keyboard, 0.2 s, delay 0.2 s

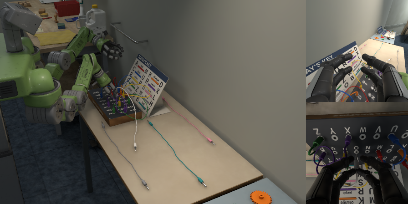R -227 930 1761, 43 87 22, -45 0 89, 12, tips 18 -14 146, 18 14 147, -18 7 147, -18 -11 147. L -192 733 1877, 83 33 -45, -48 0 -88, 22, tips 18 19 146, 18 -19 147, -18 -19 146, -18 18 147. Base. Camera 1051, 0 49 87, 100 -1 0

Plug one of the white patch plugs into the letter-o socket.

R> f6 L> x1
